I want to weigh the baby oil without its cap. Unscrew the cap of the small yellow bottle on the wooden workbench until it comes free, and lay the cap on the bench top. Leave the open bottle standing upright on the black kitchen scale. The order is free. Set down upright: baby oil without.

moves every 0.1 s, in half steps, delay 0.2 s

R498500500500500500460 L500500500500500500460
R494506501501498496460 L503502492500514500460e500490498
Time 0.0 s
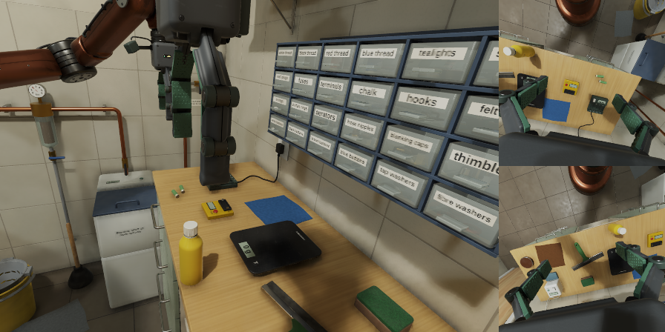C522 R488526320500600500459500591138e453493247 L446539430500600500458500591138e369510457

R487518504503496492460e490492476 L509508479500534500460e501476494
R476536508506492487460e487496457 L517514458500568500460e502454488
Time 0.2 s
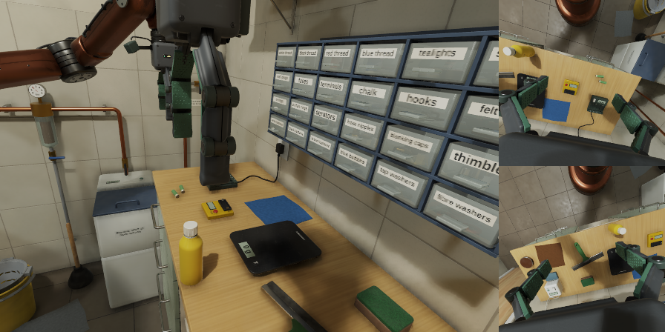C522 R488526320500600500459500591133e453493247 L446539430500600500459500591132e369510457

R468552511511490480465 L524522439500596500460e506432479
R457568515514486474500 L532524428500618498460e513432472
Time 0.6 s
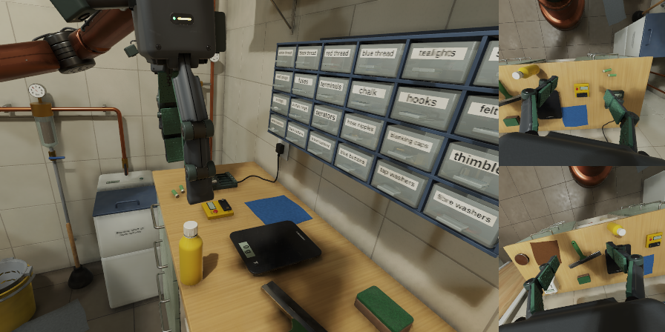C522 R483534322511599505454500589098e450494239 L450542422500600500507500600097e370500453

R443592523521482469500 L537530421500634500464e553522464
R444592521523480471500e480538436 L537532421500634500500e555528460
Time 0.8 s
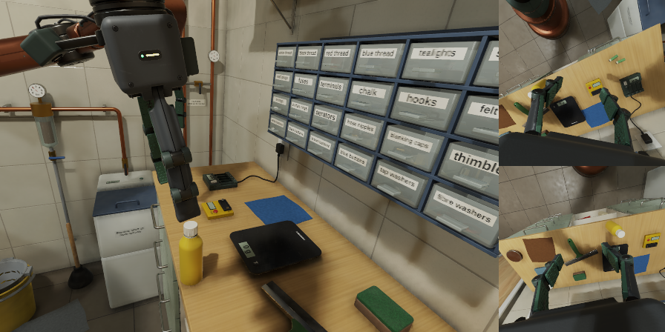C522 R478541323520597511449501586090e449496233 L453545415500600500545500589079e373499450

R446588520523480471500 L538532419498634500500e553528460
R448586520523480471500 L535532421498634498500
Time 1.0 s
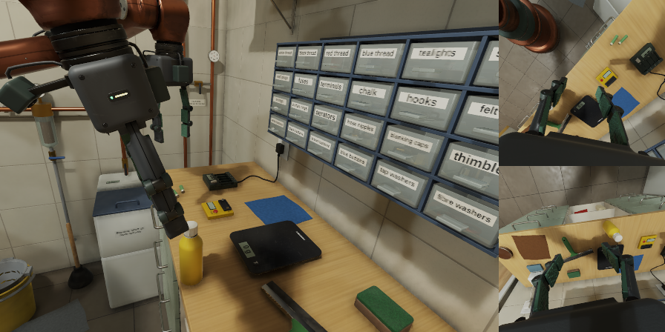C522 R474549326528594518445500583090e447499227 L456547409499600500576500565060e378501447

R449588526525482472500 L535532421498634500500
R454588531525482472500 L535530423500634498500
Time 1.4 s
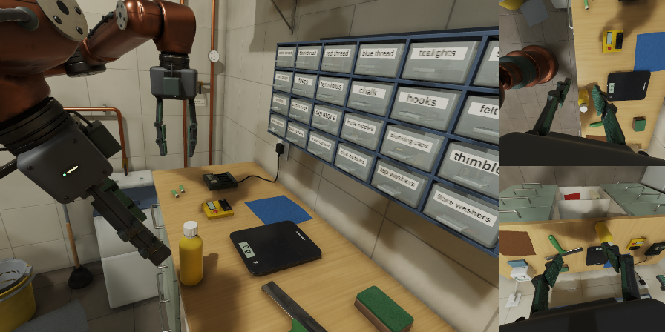C522 R465565330541585534436500577090e445506220 L462553395499600500600501491052e387506439

R476586537529480472500 L534528418500634498500e544518444
R485584544529480474500e505568495 L535530421500634500500e545516436
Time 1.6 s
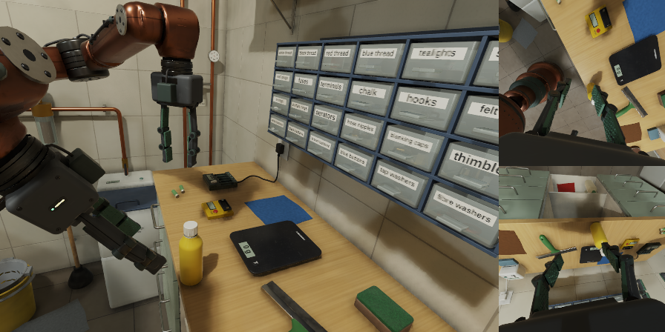C522 R462572333546578543432500573090e444510218 L465555388499600500588501453052e391509435

R496582550529482474500 L535530421500634500500e541520438
R507570556528482476500 L535528423500632498500e539518437
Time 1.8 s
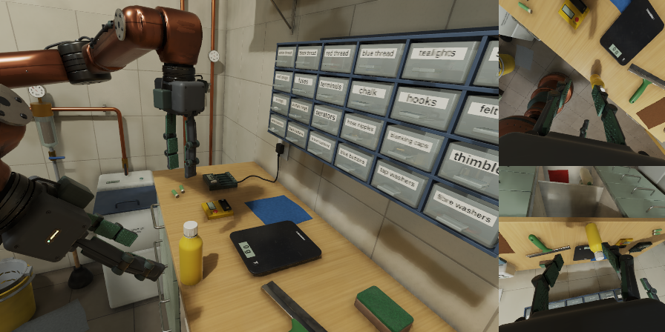C522 R461578335548572550428500570090e445513218 L468557383499600500571501429052e393509432

R515564555526484480500 L531530424500628498500e534520439
R522546548521488483500 L529526436500612498500e527514446
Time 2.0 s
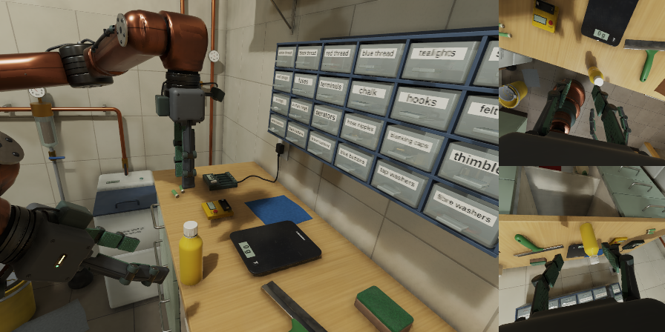C522 R460584340550564558425500566090e445519218 L471560376499600500538501407052e397511426

R524530536514492488500 L524518451500586498500
R516518523 L515512472498554498500
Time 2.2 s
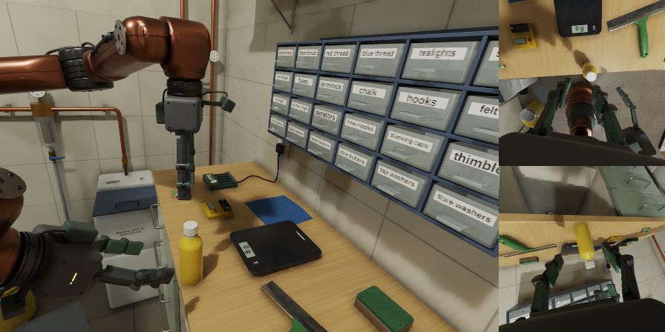C522 R461590344551556565421499562090e446527218 L474562370499600501501501400052e400512421

R510508512503498496500 L504506487498528500500
hold
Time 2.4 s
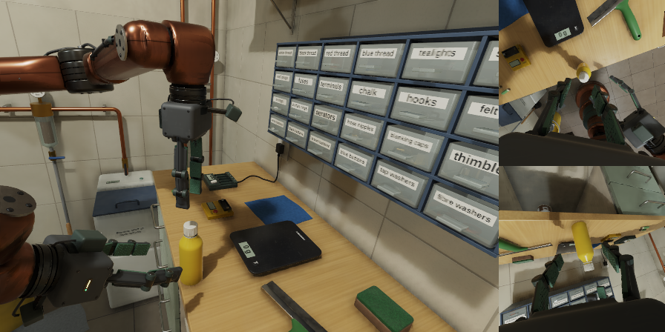C522 R463593348551551569420499560090e446533219 L476564365500600501473501404052e403513415

L500500500500502500500
hold
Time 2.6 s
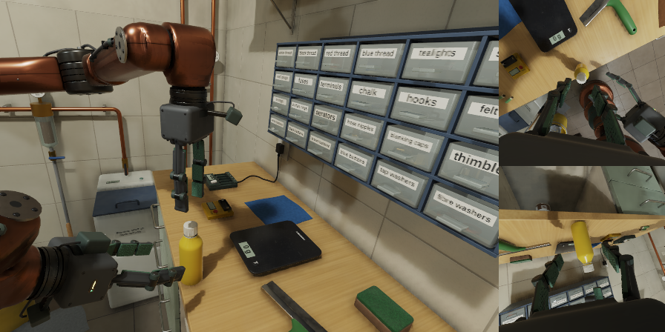C522 R464593348551551569420499559090e446533220 L476565365500600500469500405052e403514415

R500500498500500500484 L498498500500498498494
R505506509 L498508502
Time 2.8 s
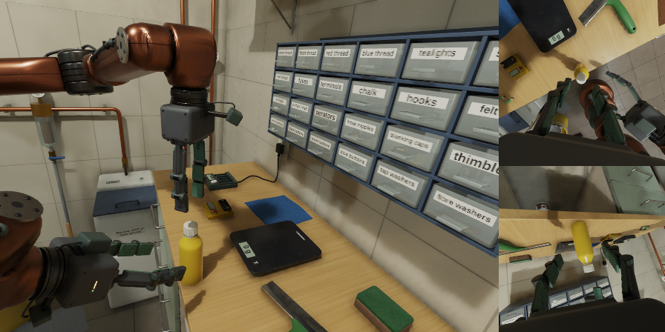C522 R464593348551551570419500559090e446533220 L476565365500600501468500405052e403514414

R514516525 L497522504
R527532547 L497542504
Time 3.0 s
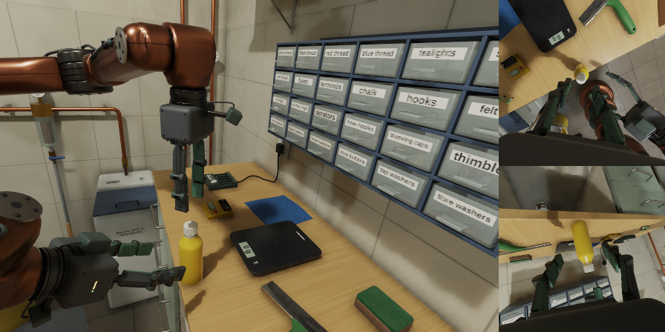C522 R464593348551551570419500559084e446533220 L476565365500600501469501405046e403514415

R542548568 L497560504
R547556575 L498568502
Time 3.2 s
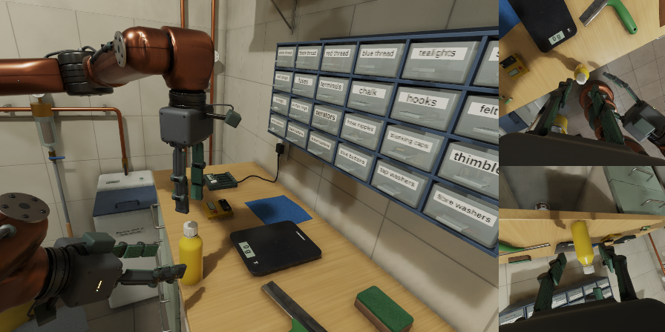C522 R466595351551551570419500559074e448536223 L476568365501600501469501405046e403516415

R545550570 L500564500
R534538554 L500550500
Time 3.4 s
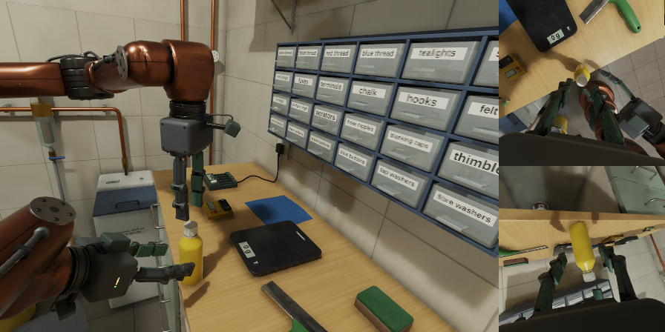C522 R470600358551551570419499559074e450541229 L476574365500600500469501405046e403519416

R524528538502502498500 L500536498
R515518523 L500524500
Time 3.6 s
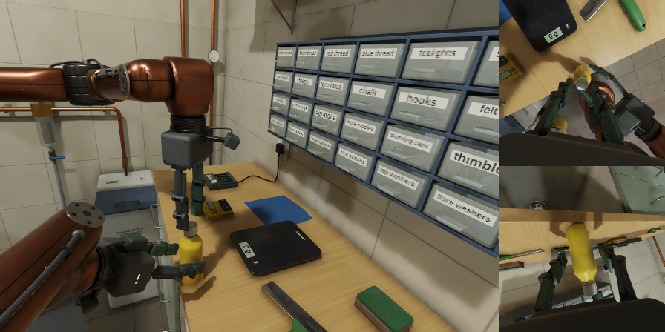C522 R474604363551551570419499559074e452544234 L476579365500600500469501405046e403522416

hold
R502502502500500500500
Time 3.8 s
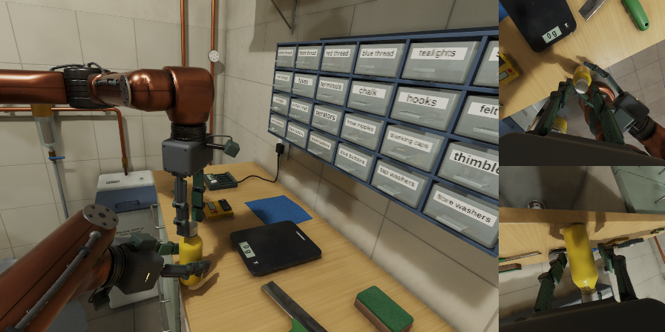C522 R475606366552550570420500560074e452547236 L476581365500600500469501405046e403523417

hold
hold
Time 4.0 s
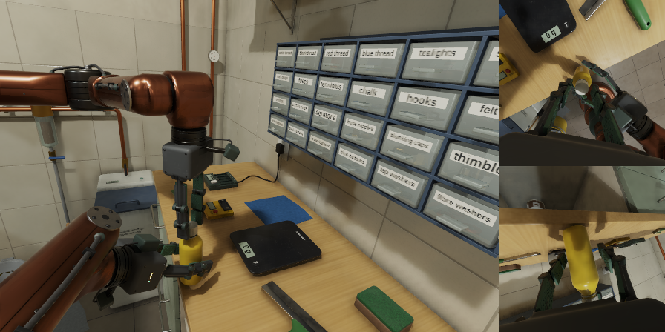C522 R476606366552550570420499560074e452547237 L476582365500600500469500405046e403524417

R498500500500500500460 L500498500500500500460
R498500500500500500460 L500498500500500500460
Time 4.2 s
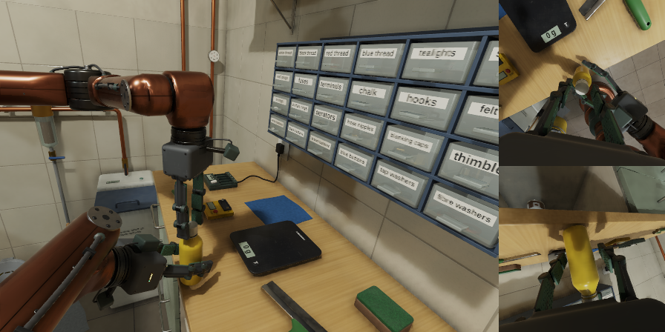C522 R476606366551550570420499560074e452547237 L476582365500600500469501405046e403524417

R498500498500500500460 L498498498500500500460
R498498498500500500460 L498498498500502500462
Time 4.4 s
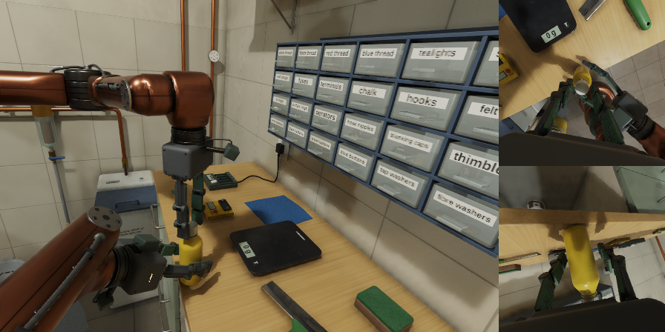C522 R476607366551550570420499560067e452547237 L476582365500600500469501405038e403524417

R500498498500500500460
R498498502500500500460 L500500500
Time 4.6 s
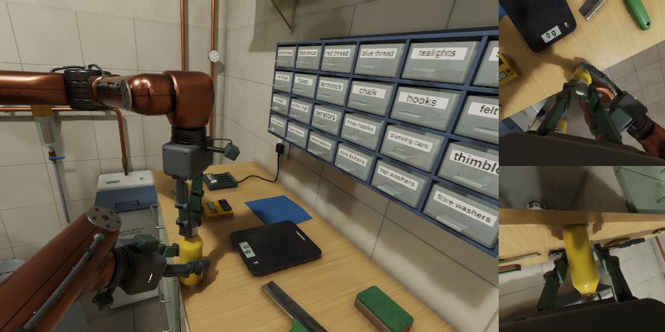C522 R476607366552550569420500560051e452547236 L476582365500600501469501405029e403524417

R498498502500500500490
R498498502500498500490
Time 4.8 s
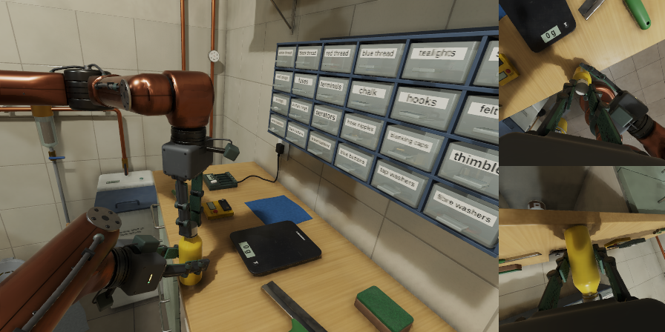C522 R476607366552550569420499560050e452547236 L476582365500600501469501405029e403524416

R498498502500498500490
hold
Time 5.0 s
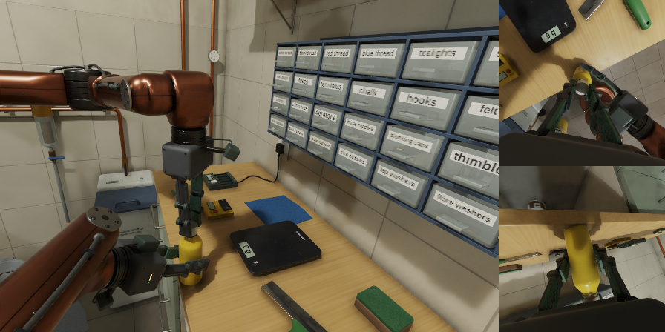C522 R476607366552550569420499560050e452547237 L476582365500600501468501405028e403524416

hold
hold
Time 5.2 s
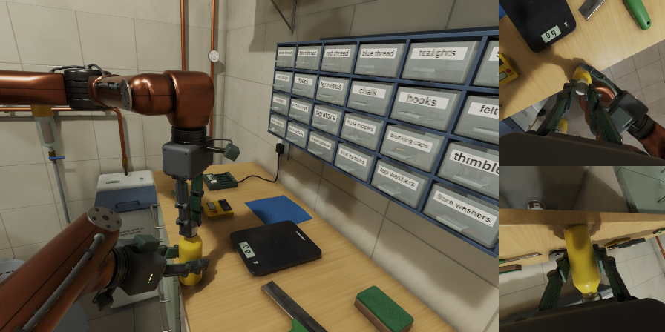C522 R476607366552550569420499560050e452547236 L476582365500600501469501405028e403524416

hold
hold
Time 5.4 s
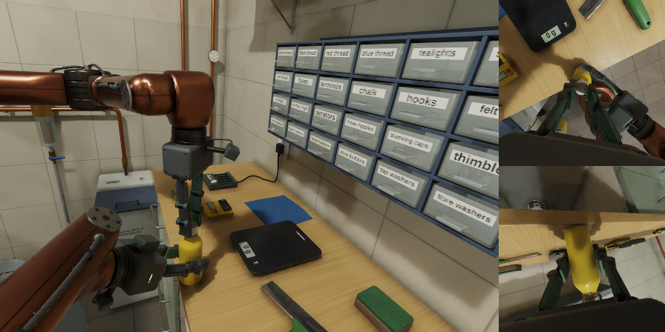C522 R476607366552550569420499560050e452547236 L476582365500600501469501405028e403524416

hold
L500500500500482498500
L500500500500452498500
L500500498498414498500e500496502
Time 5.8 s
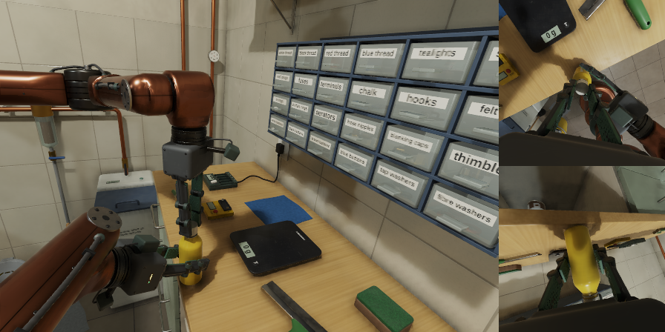C522 R476607366551550570420499560050e452547236 L476582365500600501470501405028e403524416

L500500498498380498500
L502500498498362498500
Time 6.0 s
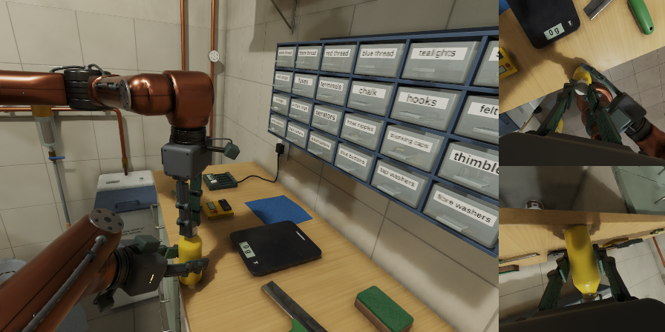C522 R476607366549550571418499558050e452546236 L476581365500600501488501401028e403524416

L500500500498356498500
L500500500498356498500
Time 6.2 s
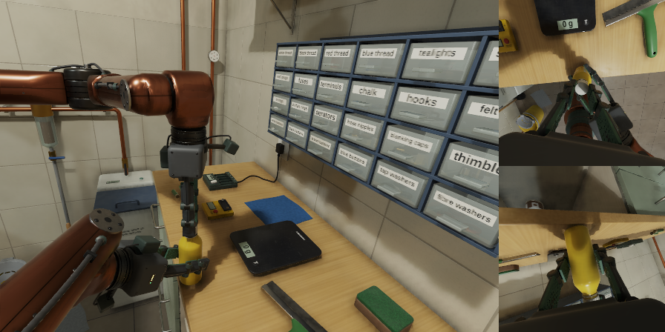C522 R476607366551550570419499559050e452546236 L476581365500600501527501404028e403523416

L500500498498358498500e500502502
L500500498498358498500e500500502
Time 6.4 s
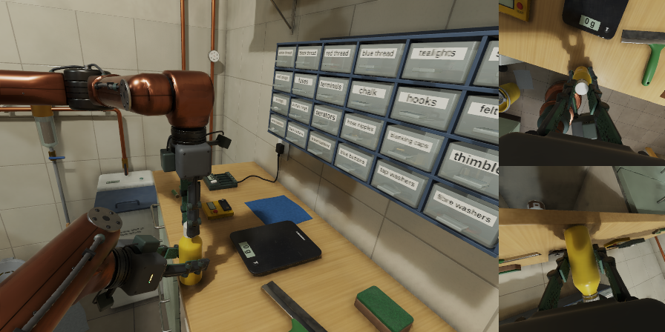C522 R476607366551550570420500560050e452547236 L476581365500600501564501423028e403524416

L500500498498358498500e500500502
L500500498498358498500e500504502
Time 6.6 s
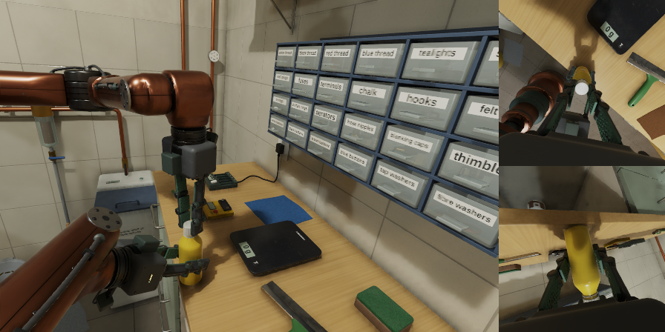C522 R476607366551550570420500560050e452547236 L476581365500600501590501456028e403524416

L500500498498358498500e500506502
L500500498498358498500e500506502
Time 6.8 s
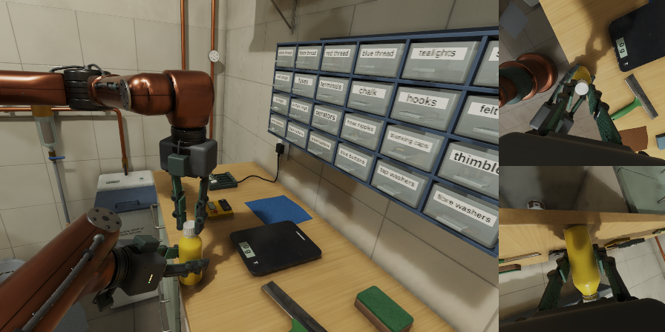C522 R476607366551550570420500560050e452547236 L476581365499600501600501496028e403524416

L503500496498358498500e498506502
L503500496498358498500
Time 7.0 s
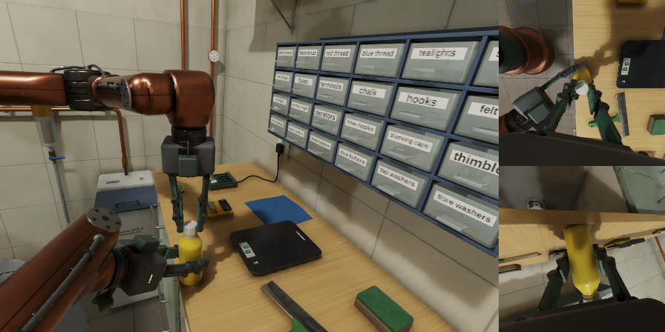C522 R476607366551550570420500560050e452547236 L476581365499600501593501536028e403524416

L502500498499358496500
L500500498499358496500
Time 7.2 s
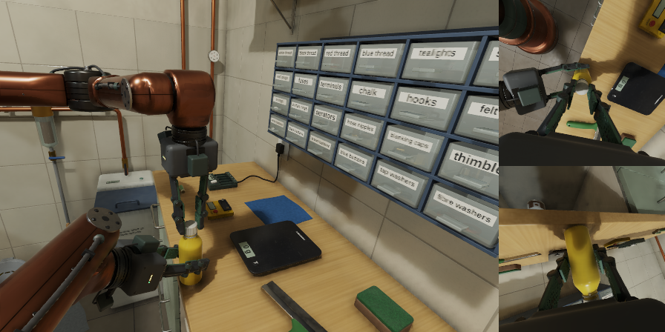C522 R476607366551550570420499560050e452547236 L476581365499600501570500571028e404524415

L500500498499358496500
L500500498499358496500e497504506
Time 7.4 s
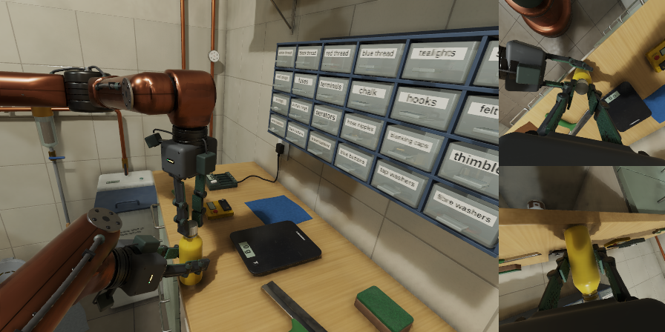C522 R476607366551550570420499560050e452547236 L476581365499600500536500593028e404525415

L500500498498358498500e497502504
L500500498498358498500e497502506
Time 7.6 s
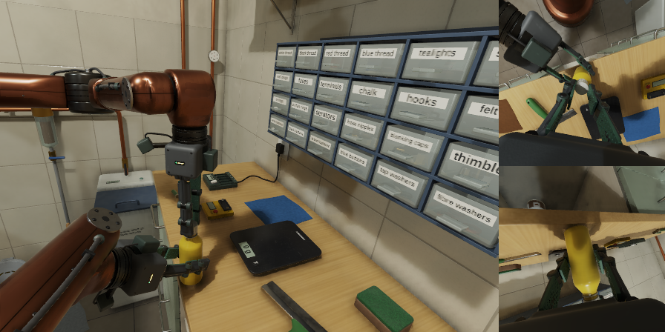C522 R476607366552550570420500560050e452547236 L476581365499600500495500600028e403526415

L500500498500358498500
L500498498501358496500
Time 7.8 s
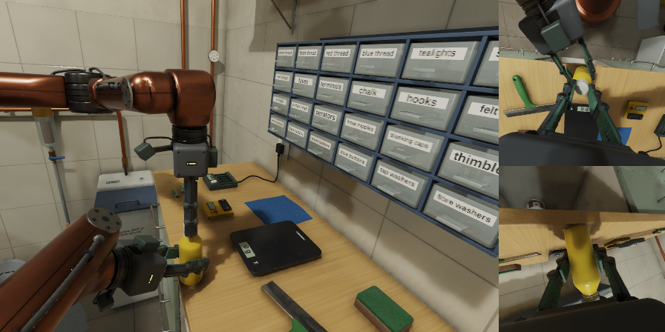C522 R476607366551550570420499560050e452547236 L476581365499600500455500589028e403526415

L500496498501358496500
L500494498501358496500
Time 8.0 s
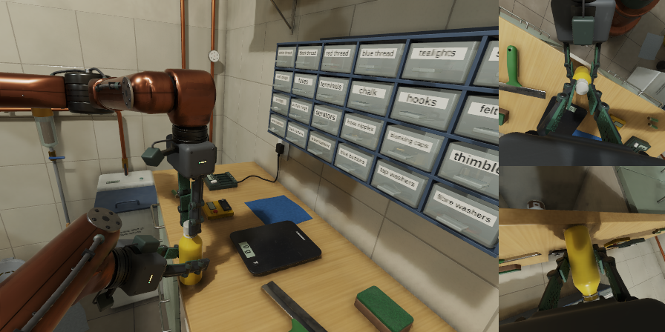C522 R476607366551550570420499560050e452547236 L476581365499600500423500563028e403526415

L500490498500360498500e500502502
R498500500e505492505 L500490500498388498500e500498502
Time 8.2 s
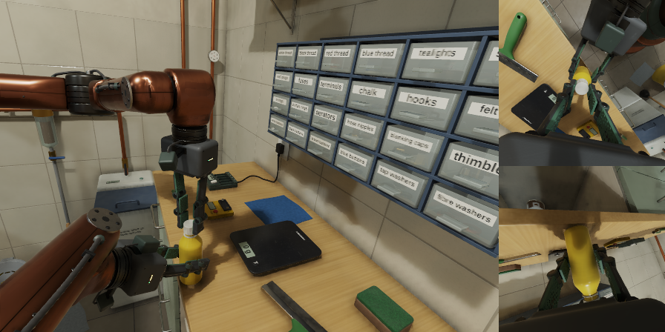C522 R476606366551550570420499559050e452547236 L476581365500600500404500526028e403527415

L500492500498432500500
hold
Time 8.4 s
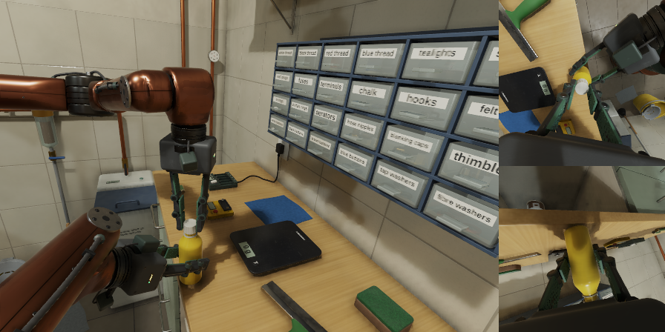C522 R476607366551550570420499560050e452547236 L476580365501600501401501488028e404527415

hold
hold
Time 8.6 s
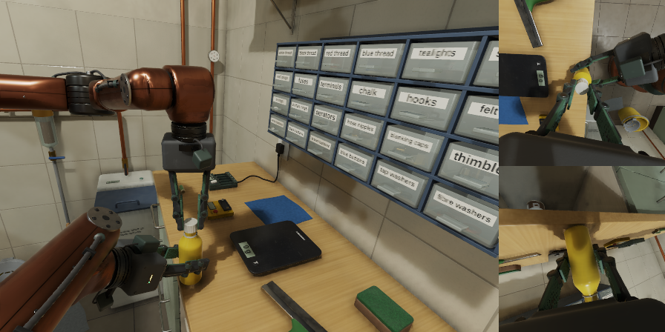C522 R476607366551550570420499560050e453546237 L476579365500600500403500477028e403527416

L500496500
L500474500
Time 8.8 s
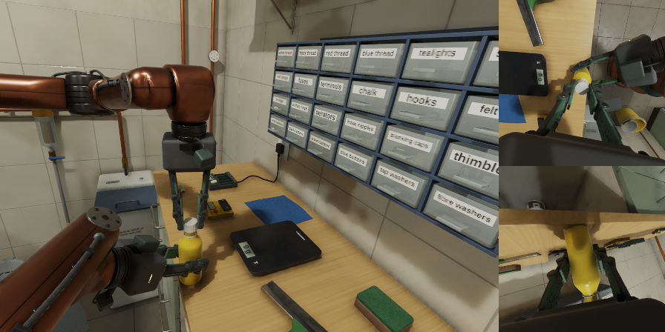C522 R476607366551550570420499560050e453546237 L476579365500600500403500476028e403527415

L499446504
L495418515e494442509
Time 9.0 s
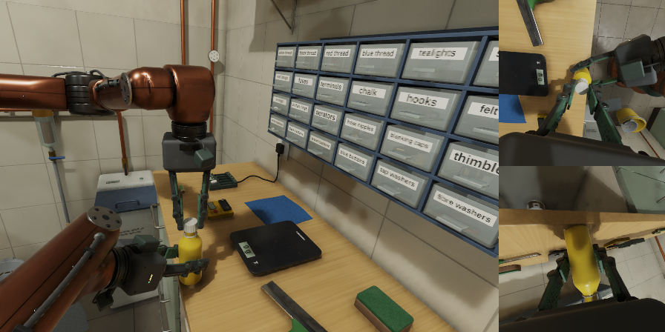C522 R476607366551550570420499560050e453546237 L476579365500600500403500476028e403527415

R500496500 L489410529e489424520
R498478500 L488422538e481418529
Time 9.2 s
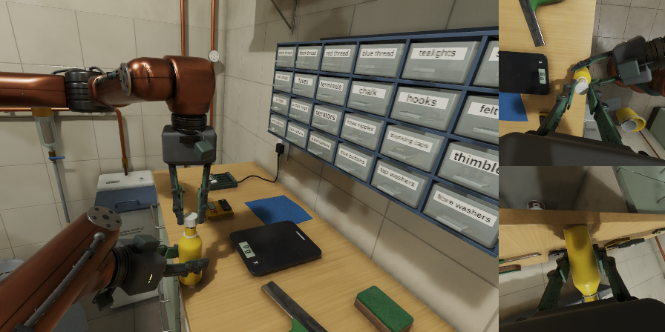C522 R476607366551550570420499559050e453546237 L476572365501600500403501476028e403523416

R498458500 L489444541e481432527
R498442500 L493470529e487458518
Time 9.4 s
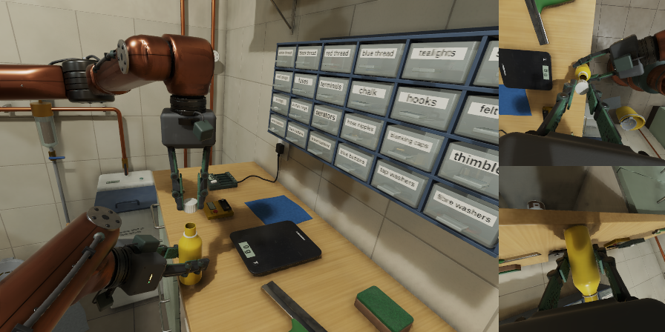C522 R476606366551550570420499559050e453546237 L475565368501600500403501477028e402516418

R498442500 L497484516
R500458500
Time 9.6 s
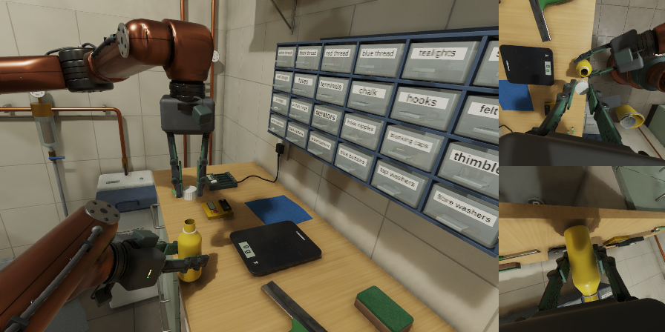C522 R475602366551550570420499559050e453543236 L475561372501600500403501477028e400511420

hold
R498494500
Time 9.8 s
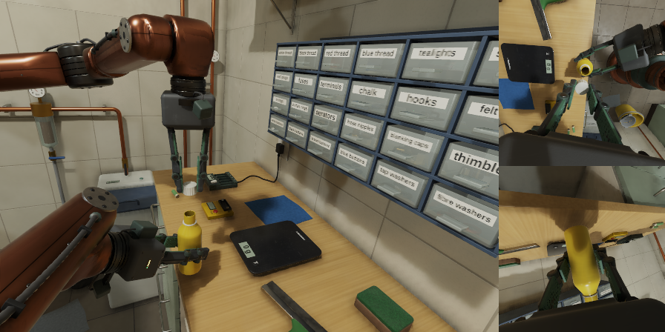C522 R475597366551550569420499560050e454539236 L475561372500600500403500477028e400510420

hold
hold
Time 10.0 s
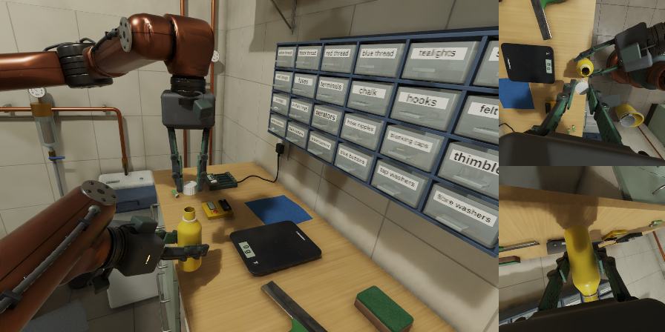C522 R475596366551550570420499560050e454539236 L475561372500600500403500476028e400510420

hold
hold
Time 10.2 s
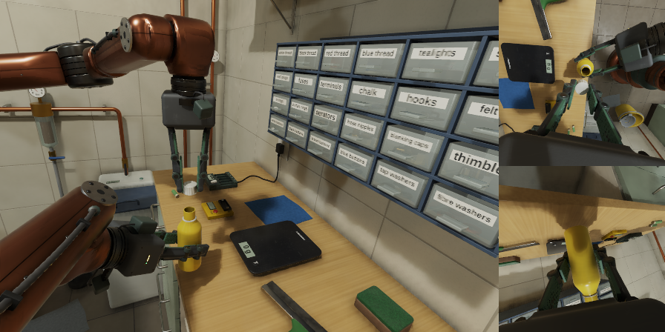C522 R475596366551550570420499560050e454539236 L475561372500600500403500476028e400510420

R520498511500502500500 L496500510
R545498524500504500500 L494500521
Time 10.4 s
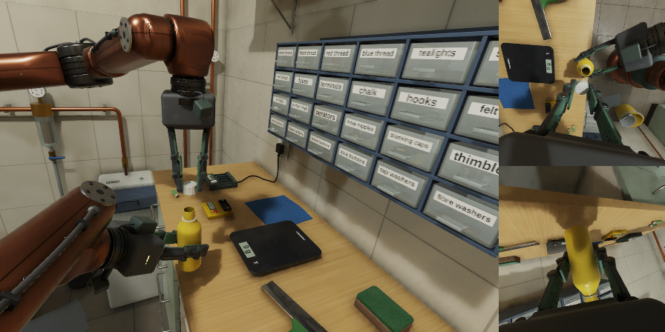C522 R475596366551550570420499560050e454539236 L475561372500600500403500476028e400510420

R576496541500506500500 L491498543
R595496552500506500500 L488504561
